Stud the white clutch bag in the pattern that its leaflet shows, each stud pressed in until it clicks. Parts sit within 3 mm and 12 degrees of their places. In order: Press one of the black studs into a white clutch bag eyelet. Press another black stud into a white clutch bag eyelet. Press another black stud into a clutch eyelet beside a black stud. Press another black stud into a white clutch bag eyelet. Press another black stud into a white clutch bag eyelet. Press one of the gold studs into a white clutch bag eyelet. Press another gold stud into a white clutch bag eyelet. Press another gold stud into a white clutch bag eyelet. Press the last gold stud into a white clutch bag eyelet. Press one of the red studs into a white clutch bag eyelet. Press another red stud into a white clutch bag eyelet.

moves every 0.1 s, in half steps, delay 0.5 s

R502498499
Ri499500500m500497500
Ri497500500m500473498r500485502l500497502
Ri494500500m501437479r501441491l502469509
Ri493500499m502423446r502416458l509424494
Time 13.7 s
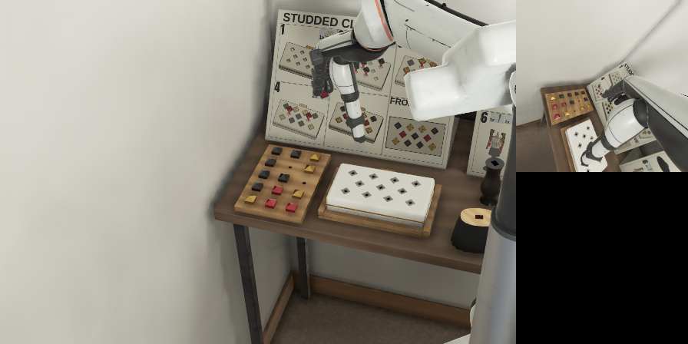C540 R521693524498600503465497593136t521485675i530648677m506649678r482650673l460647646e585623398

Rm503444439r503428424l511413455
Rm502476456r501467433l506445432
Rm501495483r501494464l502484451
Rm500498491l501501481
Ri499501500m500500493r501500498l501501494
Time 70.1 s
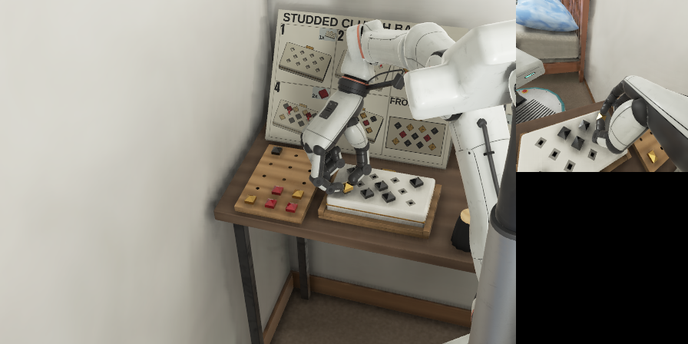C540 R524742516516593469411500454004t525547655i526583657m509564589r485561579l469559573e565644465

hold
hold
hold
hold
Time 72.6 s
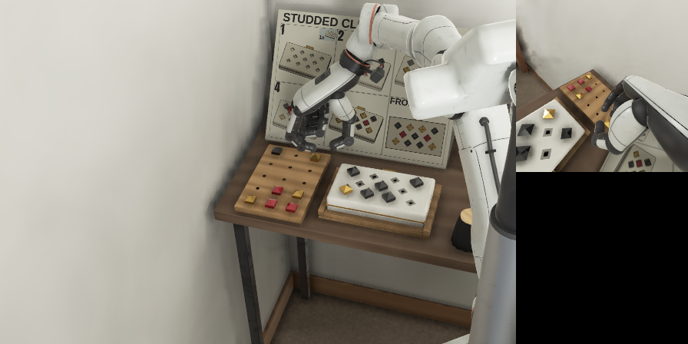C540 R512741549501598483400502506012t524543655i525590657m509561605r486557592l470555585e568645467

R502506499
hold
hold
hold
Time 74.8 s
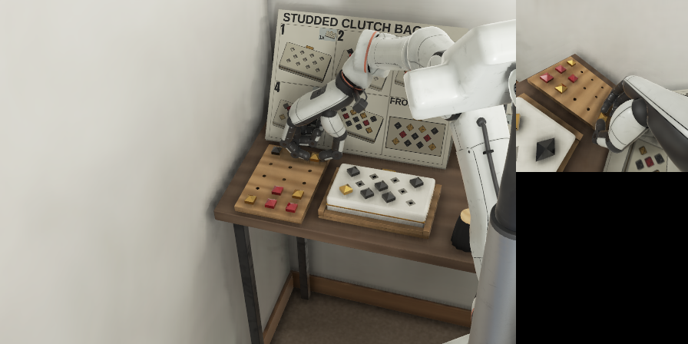C540 R508754557498600492403500524005t524548655i526586657m509561605r486557593l470555585e566646468

Rr500500496l501501496
Rt501506498i501495499m500500495r500500496l501501496
Rm500500496r500500496l501501496
Rt501507498m500500496r500501496
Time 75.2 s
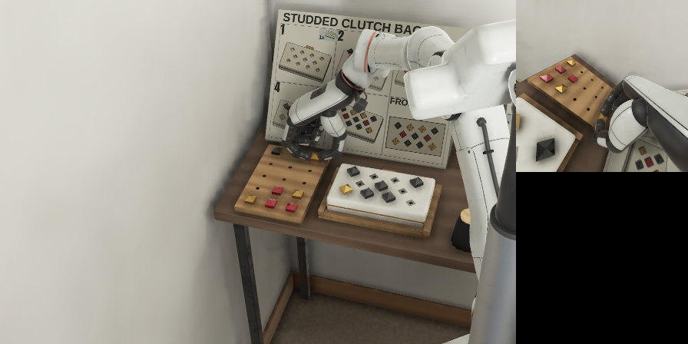C540 R508754557498600492403500524004t524547654i526584656m509561605r486557593l470555584e566646468

R502494499i501495498m500500496r500501496l500501497
R502488499500498500500m500500496r499501496l500501497
R502480499500494500500m500500496r499501496l500501497
R502472499500488500500m500500496r499501497l500501497
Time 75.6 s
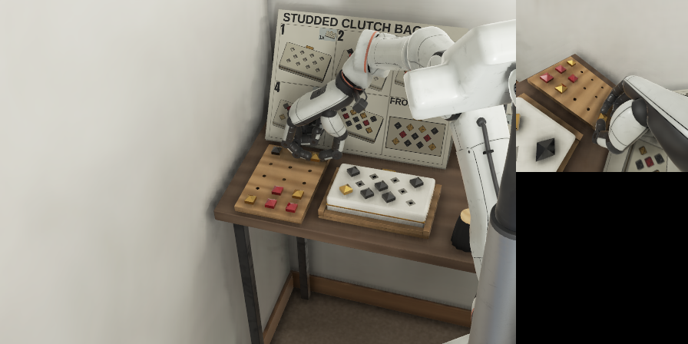C540 R508754557498600492403500524004t524547654i526583656m509562599r486557588l470556580e566646468

R507458492500478500500
R516446482500470500500m500501497r500502498l500501498
R536448464500466500500
R552458449498466501500m500502499l500501499
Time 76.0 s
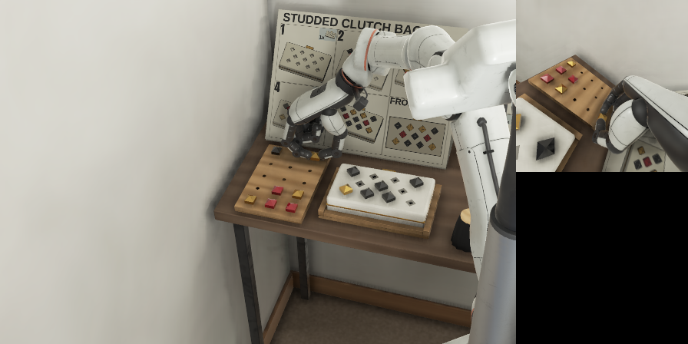C540 R508752557499600492403500523003t524548655i526583657m509562594r486558583l470558575e566645467

R562476439497466500500r499502499
R566488435496466498500
R567496433496466498500
R567498433496464498500
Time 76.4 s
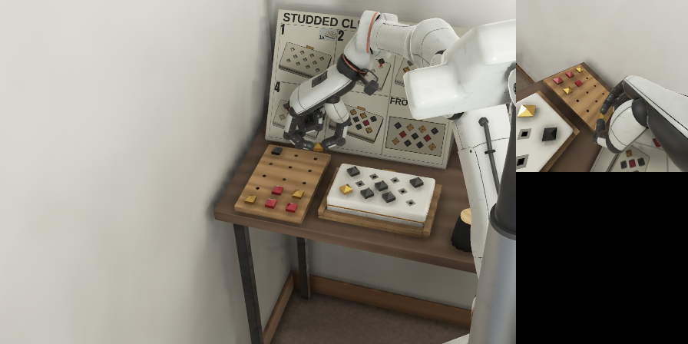C540 R511743554500600493400500505004t524548655i526583657m509562590r486559580l469559573e567645467

R559502439496464498500
R550504451496466498500
R536506464495472497500
R523506477495478497500
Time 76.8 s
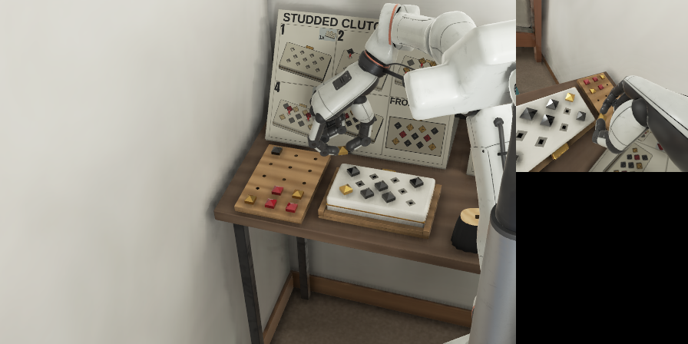C540 R525739540501600494402500480004t524548655i526583657m509564589r485561579l469560572e571640461

R510510487496488498500
R503510495
hold
hold
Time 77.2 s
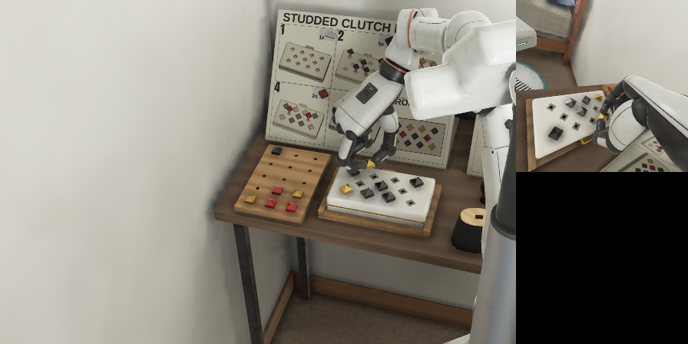C540 R538740527503600495411500454004t524548655i526583657m509564589r485561579l469560572e575636456

R500500497
hold
hold
hold
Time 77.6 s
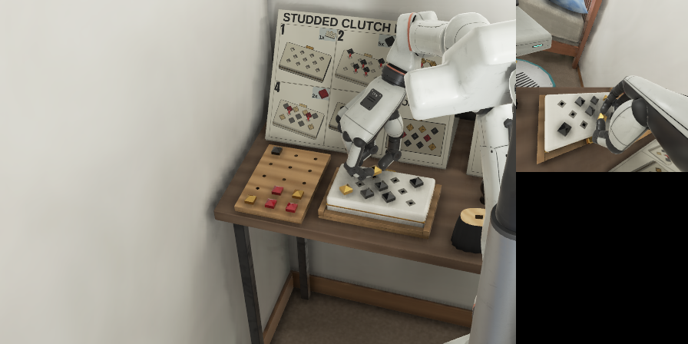C540 R540741525504600493414500449004t524548655i526583657m509564589r485561579l469560572e575637458

R500498500500502500500
R501502502500508500500
R501506502500508500500
R502508499500504500500
R500508500
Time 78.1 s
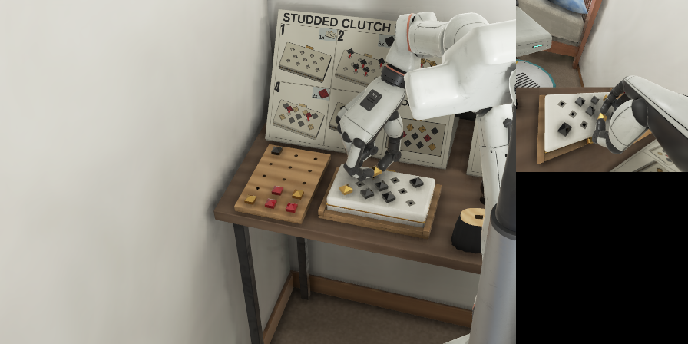C540 R539742525504600493414500449004t524548655i526583657m509564589r485561579l469560572e574637458

R502510499
R502510499
R502510499
R502510499
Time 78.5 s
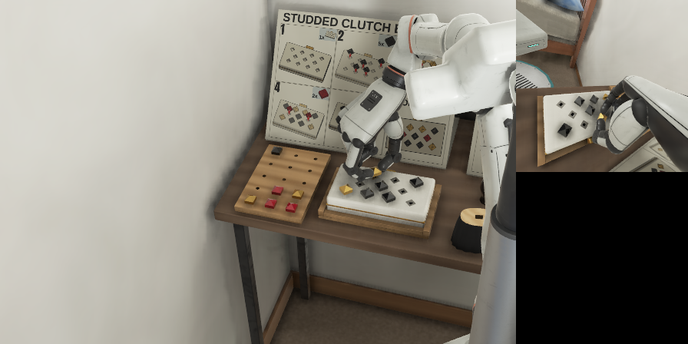C540 R539743526504600493412500453004t524548655i526583657m509564589r485561579l469560572e575637458

R502498499
hold
hold
hold
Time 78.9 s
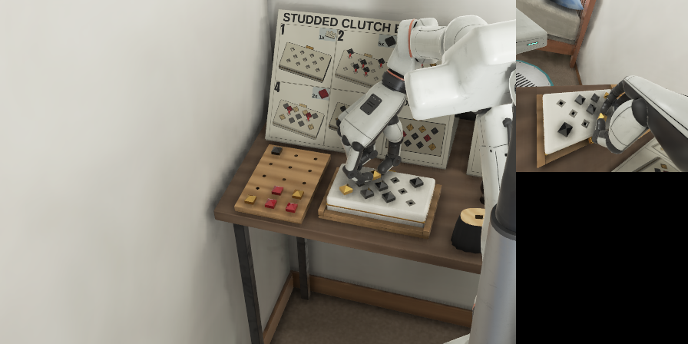C540 R539745526504600493412500453004t525548654i526583657m509564589r485561579l469560572e575637459

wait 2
Rt501505498
Rt500502499i500497499
R502496499t500499500i500501500
R500492500
R499482498500502500500t500498500i500502500
R493474498497506500500t500497500i500503500
R469472499490510497500t500495500i499506500m500498506r500500504l500499502
R440478501486514495500m500497510r501496508l501497507
R413486502486518495500t500498500m500497511r500498506l501498505
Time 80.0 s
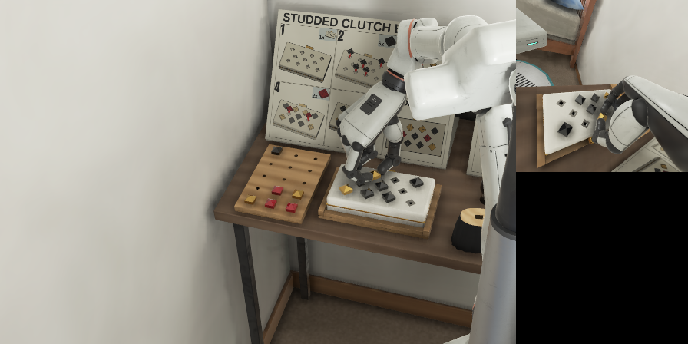C540 R539744526504600493412500453005t525548654i526584657m509564589r485561579l469560572e575637458

R398494499486520495500m500500509r500497508l501498507
R391502497486520495500m500501506r500499507l501499506
R392510495486518498500
R415522498486518498500m500501502r500500503
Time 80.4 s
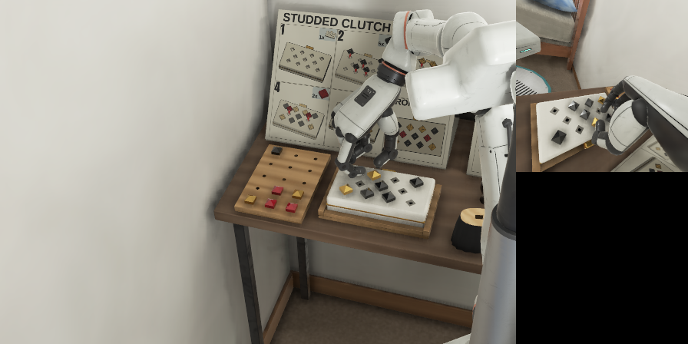C540 R532739526505599486409499460011t524543654i525590657m509562595r486560583l469558575e573638459

R444532500489518499500l500500502
R473534501492516499500m500500501r500500501
R487528500493514501500
R497520500
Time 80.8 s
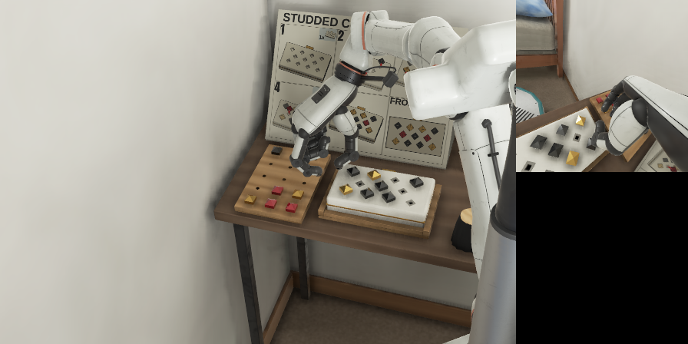C540 R509739526507596474404500473012t524543654i525591657m509562604r486557592l470556583e564643464

R502512499
R503506498
hold
hold
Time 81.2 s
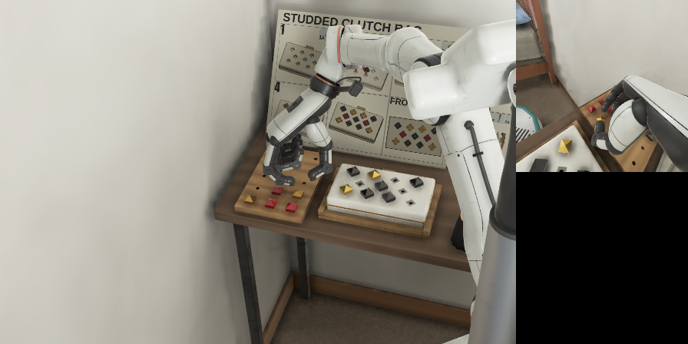C540 R500746526506594465401501484012t524543654i525591657m509562605r486557594l469556585e560648468

hold
R495512497
R488522494
R489524496
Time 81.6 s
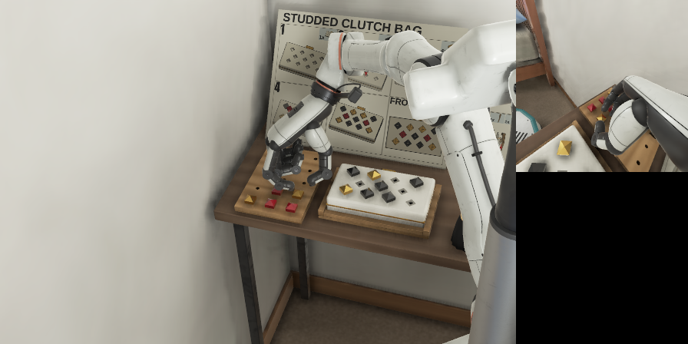C540 R500748526505594465401500485012t524543654i525591657m509562605r486557594l470556585e560648469

R497516500
R503510500
hold
hold
R502498499
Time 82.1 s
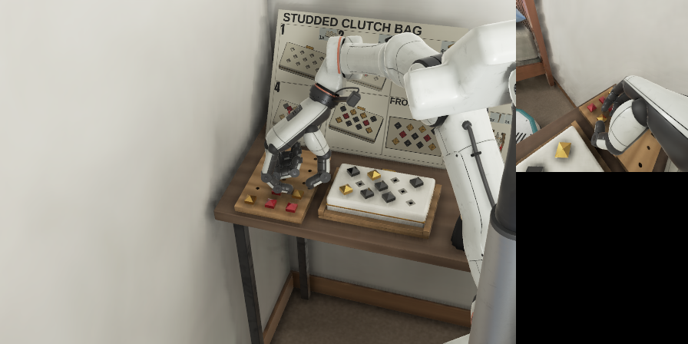C540 R498751525505594465401500485012t524543654i525591657m509562605r486557594l470556585e559649470

Rt500505500i500494499
hold
hold
Rt500502500i501495500
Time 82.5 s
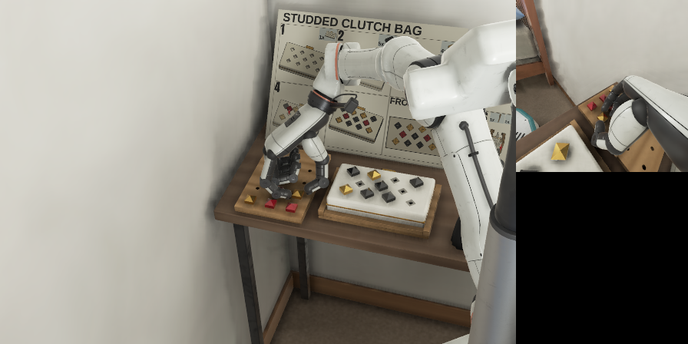C540 R498753526505594465401500485012t524543654i525591657m509562605r486557594l470556585e559650470

Rt500498500i500499500
Rt500500499i500497499m500500497r500500497l501500498
Rt500501499i500498498m500499495r500500496l501500496
Rt501504499i501496498r500500496
R502498499m500500495r500500496l500500496
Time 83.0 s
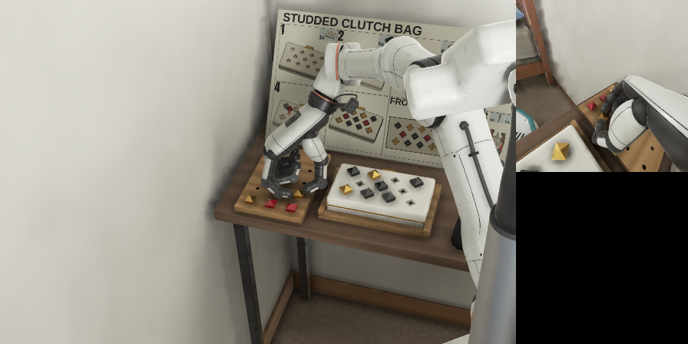C540 R498753526505594465401500485005t524547654i525586656m509562605r486557594l470556585e559650470

Ri501495499m500500496r500500496l500501496
Rt500504498m500500496r500501496
Rt501505498i501494498m500500496r500501496l501501497
Rt501506498i501494497m500500496r500501496l501501497
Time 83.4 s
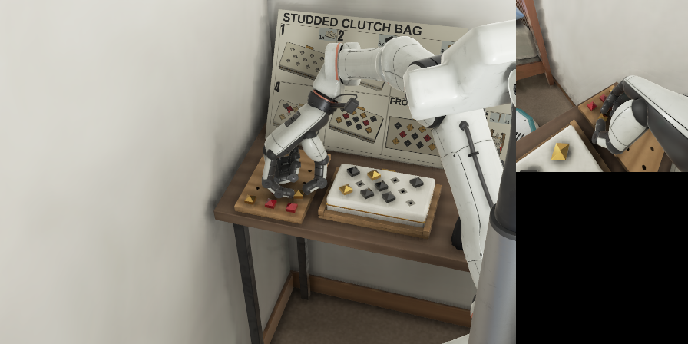C540 R498753526505594465401500485005t524547654i525584656m509562603r486557591l470556583e559650470

Rm500500496l500500498
Rt500502499i500497499m500499500r499500500l499500500
R502496499t500499500i500501500m500500503r500500502l500499502
hold
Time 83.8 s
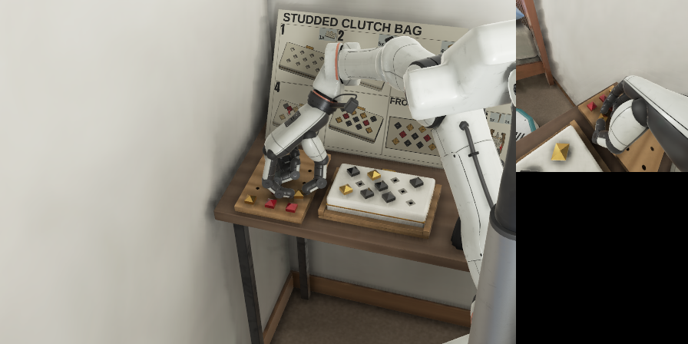C540 R498753526505594465401500485004t524547654i526584657m509561597r486557586l470557578e559650470

R502494499t500498500i500502500l501500501
R502486499t500495500i499506500m500500502r500500502l500500502
R502472499t500496500i499506500m500500505r500500503l501499503
R503468500m500500507r499501505l501498504
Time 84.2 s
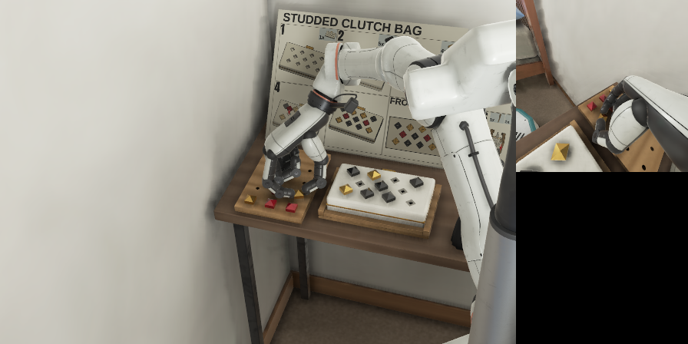C540 R498753526505594465401500485003t525548654i526583657m509561593r486558584l469557576e559650470

R503470500m500501506r499501505l501498504
R508484501m500501504r500500503l500500503
R513494500r500500502l500500502
R510504500m500500502r500499502l500501502
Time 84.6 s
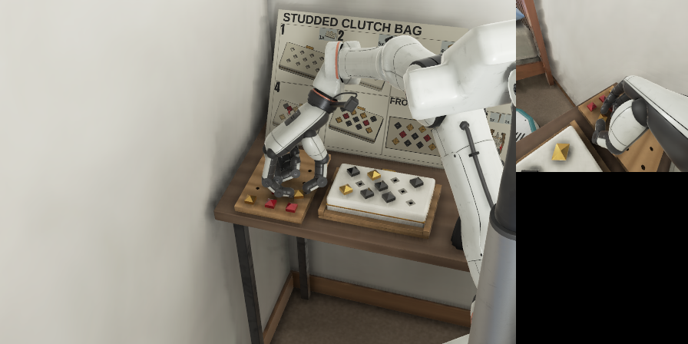C540 R498752526505594465401500485007t524546654i526586657m509561596r486558586l470557578e559649470

R504506499
R502506499r500499502
hold
hold
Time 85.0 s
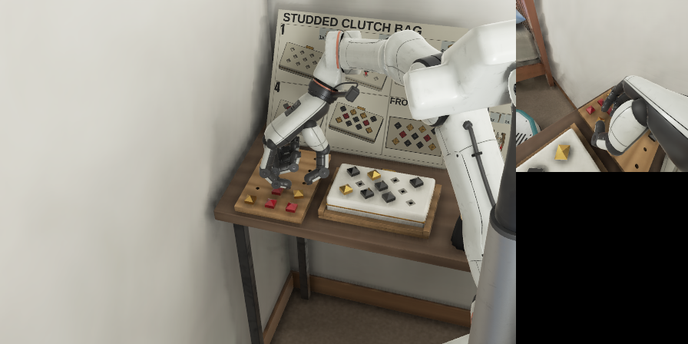C540 R499746526505594466401500485012t524543654i525590657m509562604r486558591l470555583e560648468

hold
R502486499
R502474499500502500500
R502486499
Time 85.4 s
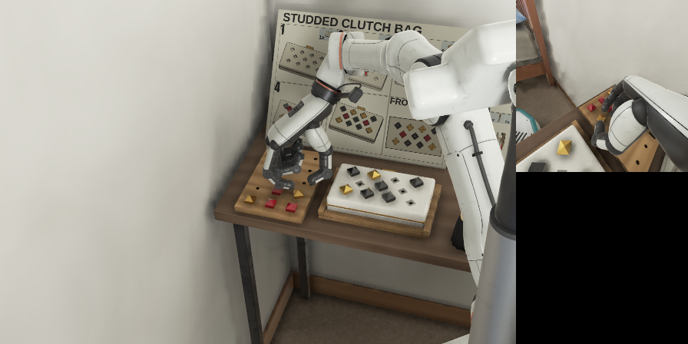C540 R500748526505594465401500485012t524543654i525590657m509561605r486557594l470556584e561648469

R503508498500502500500
R503518498
R503510498
R502504496
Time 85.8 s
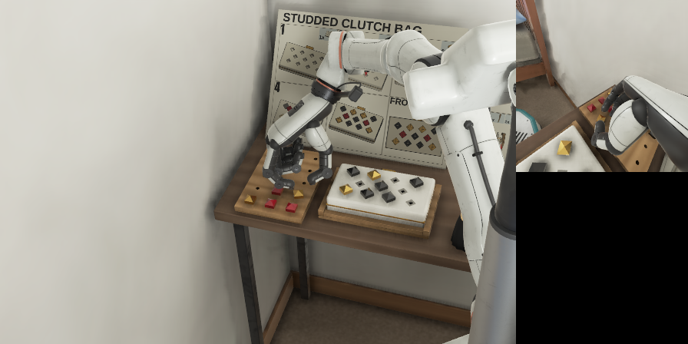C540 R500745526505594465401500486012t524543654i525590657m509561605r486557594l470556585e561647468

hold
hold
hold
R492510499
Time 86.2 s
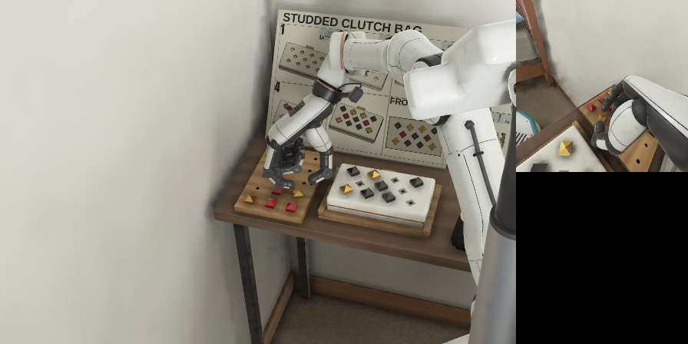C540 R500747526505593465401500487012t524543654i525590657m509561605r486557594l470556585e561648468

R485522497500498500500
R488524497
R496516498
R502506499
R502504499
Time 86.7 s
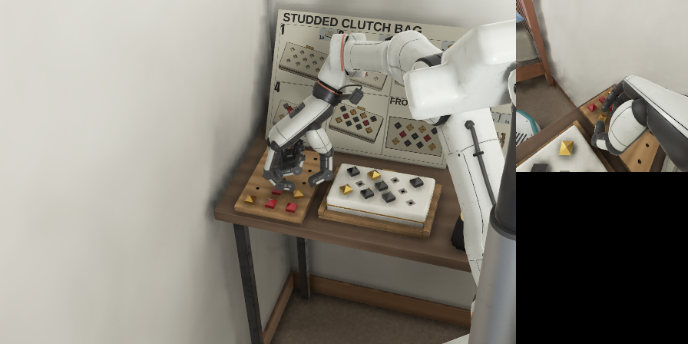C540 R500748526504594465401500487012t524543654i525590657m509561605r486557594l470556585e561648468

hold
hold
Rt500503500i500497500
Rt500505500i500495500
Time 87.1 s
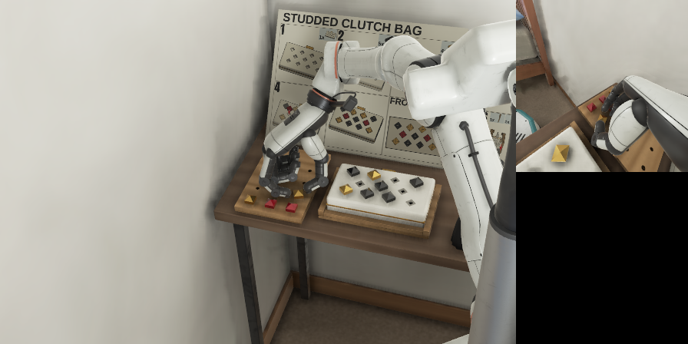C540 R498752525505593465401500486012t524543654i525590657m509561605r486557594l470556585e559650470

Ri500495500
Ri501495500
Rt500502501i501495500
Rt500502500i501495500
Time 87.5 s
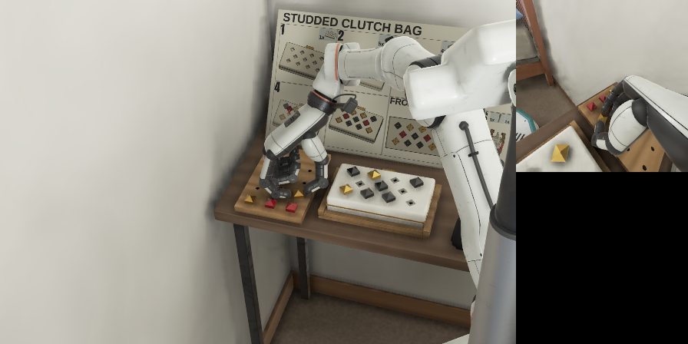C540 R498753526505593465401500486011t524543654i525590657m509561605r486557594l470556585e559650470

Rt500498500i500499500
Rt500501498i500498498m500500499r500500499l500500499
Rt500504497i500496497m500500496r500500496l500500496
Rt500503499m500499495l501500496
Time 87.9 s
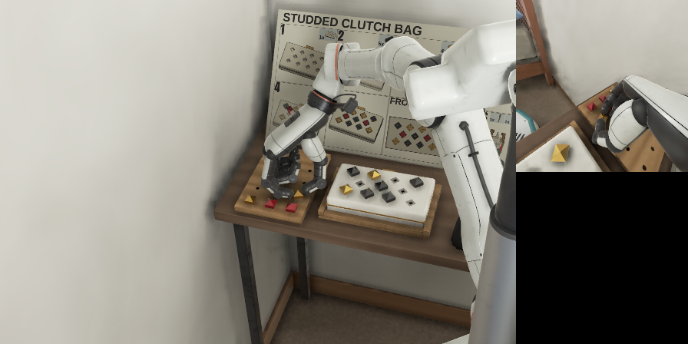C540 R498753526505593465401500486004t524548654i525585657m509561605r486557594l470556585e559650470

Rt501505498i501495498m500500495r500500496l501501496
Rt501506498i501494498m500500495r500500496l501501496
Rm500500495r500500496
R502492499m500500496r500501496l501501497
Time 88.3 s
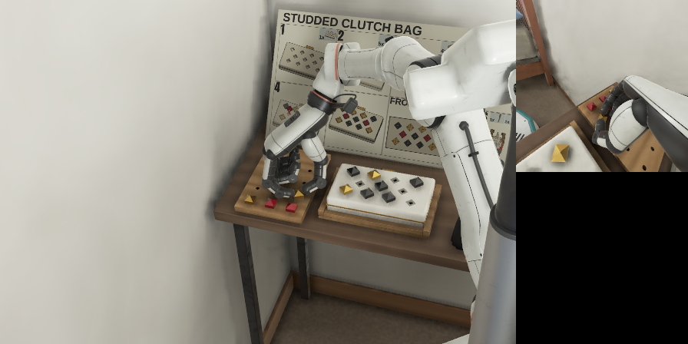C540 R498753526505593465401500486004t524547654i526583656m509562604r486557593l469556583e559650470

R502488499i501494497m500500496r500501496l500501497
R502482499500498500500m500500496r500501496l500501497
R503474498500496500500m500500496r500501496l500501497
R506456498500492500500
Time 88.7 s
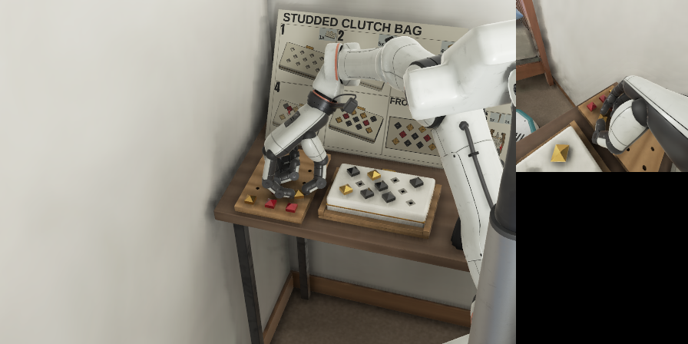C540 R498753526505593465401500486004t524547654i526582657m509561597r486557587l470557578e559650470

R513442495500488500500m500502498r499502498l500501498
R533436487500488500500
R556440477500488500500
R578456470497486500500t500507497m500501499r500502498
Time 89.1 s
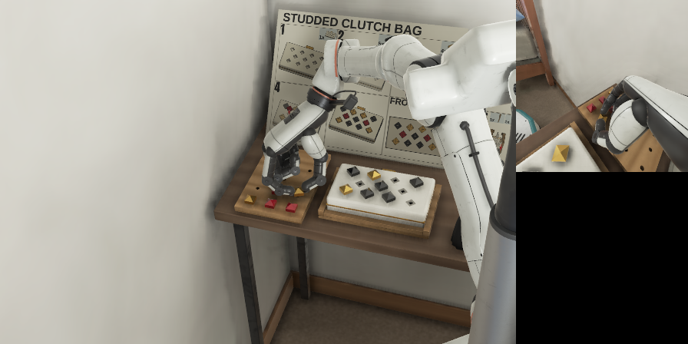C540 R498750525505593465401500485004t524547655i526582657m510561593r486558583l470558575e559649470

R587478468497486500500
R591492467496488498500
R593498466496488498500
R594502465498486497500
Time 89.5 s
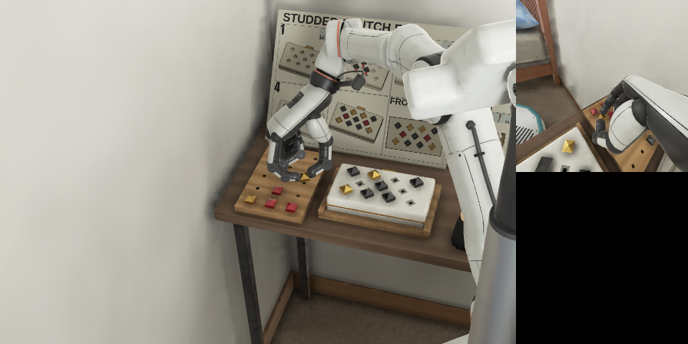C540 R505737523508594467403500476004t524547655i526582657m509563590r486560580l469559573e562644465

R594502465498486497500
R594502465498486497500
R594506465498486497500
R579512468496486498500
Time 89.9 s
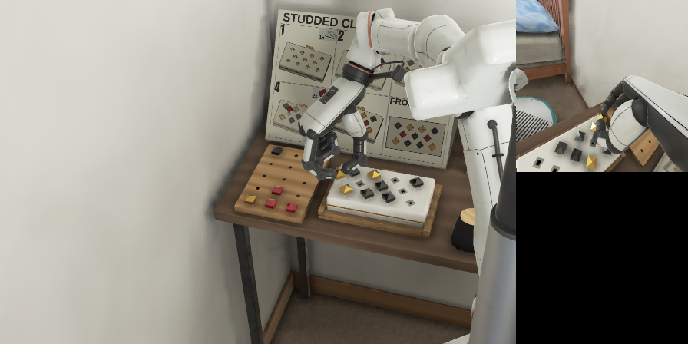C540 R525734515510594467406499467005t524547655i526582657m509564589r486561579l469559572e569638459

R562516475496486498500
R539518485498488497500
R518518491498492497500
R505516496498494497500
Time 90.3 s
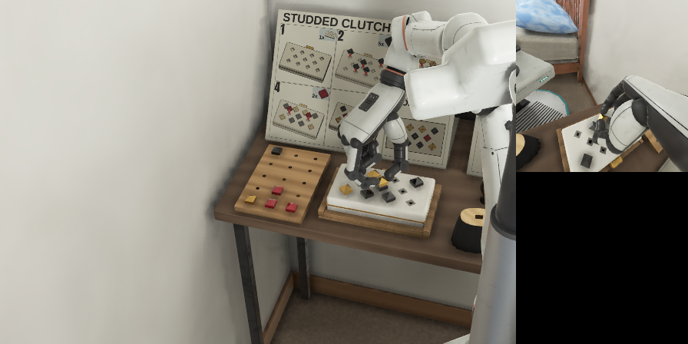C540 R543735509513594469409499459005t524547655i526582657m509564589r486561579l469559572e574635455

R500512497t501505498i501496498
R499506498t501503499i501497499m500500501r500500501l501500501
Rm500499503r500499503l501499502
Rm500499504r500499504l501499503
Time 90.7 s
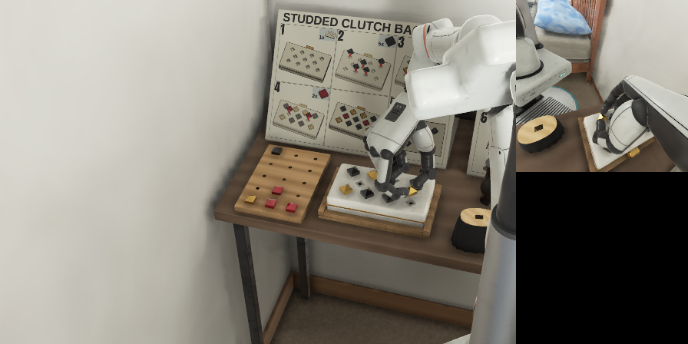C540 R555738504516594470413499451005t524547655i526582657m509564589r486561579l469559572e577634453

Rr500499503l501499503
hold
R502500499m500500502
hold
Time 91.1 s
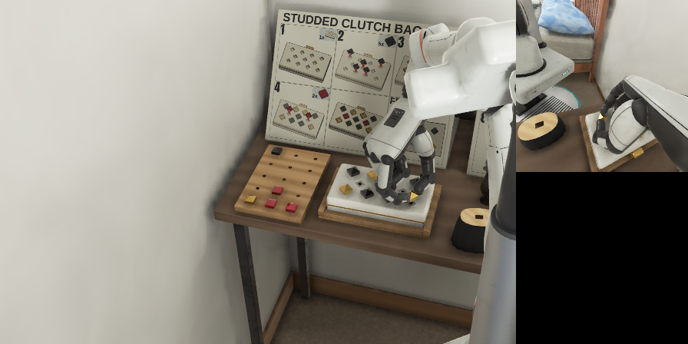C540 R555741504518593469414500450005t524547655i526582657m509564590r486561580l469559573e577635455

hold
R500500497500506500500
R500502497500512500500
R500506497501514502500
R500508497
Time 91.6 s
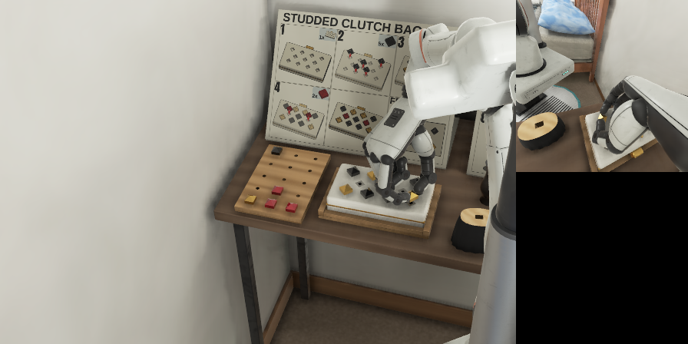C540 R555741504518593469414500450004t524547655i526582657m509563594r486560584l470558576e577635455

R500510497
R500510497
R500510497
R500510497
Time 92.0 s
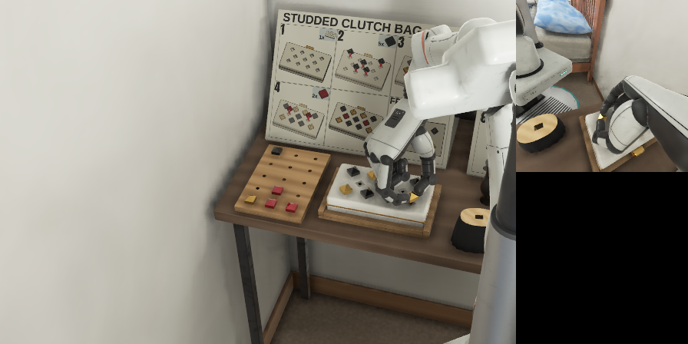C540 R554741504516593468412500453004t524547655i526582657m509563595r486560584l470558576e577635455

R500510497t500505498i500496498m500500498
R502498499t500506498m500500497r499501498l500501498
Rm500500496r499501497
Ri501495498m500501497r500501497l500501497
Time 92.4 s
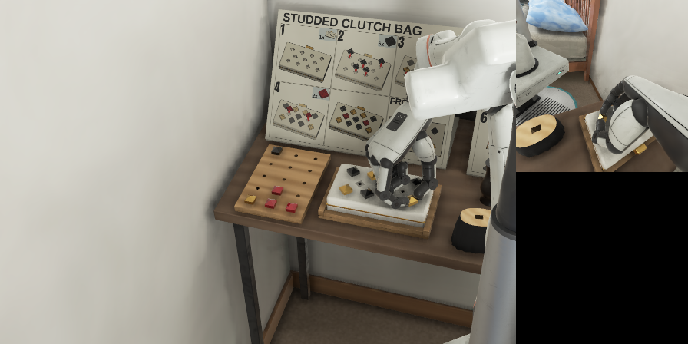C540 R554743504515593468410499456004t524547655i526582657m509563595r486560584l470558576e578635455

Rm500501497r500501497
hold
hold
Ri501496498
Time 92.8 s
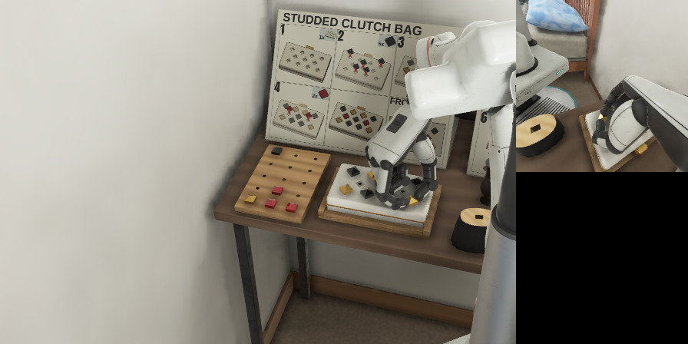C540 R554744504515594468410499456005t524547655i526582656m509563593r486560583l470558576e578635455

Rt500502499i500498499
R500496497t500499500i500501500
R500492497
R499484498500504500500t500498500i500502500
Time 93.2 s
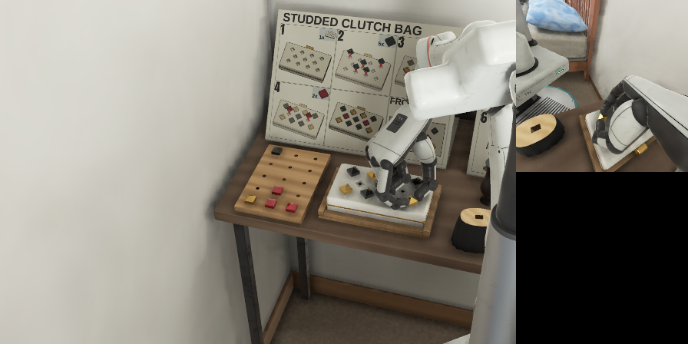C540 R554744504515594468410499457005t524547655i526582657m509564589r486561580l469559572e578635455

R496476501500510500500t500496500i499506500m500499503r500499502l500499502
R472480507500520500500t500495500i499507500m500499508
R446488512500530500500t500498500i499506500m500497511r500497508l501497507
R425494515500534500500m499498510r500498505l501498505
R418496516502536499500m499500508r500499504l501497505
R415500515503536500500r500498505l501498504
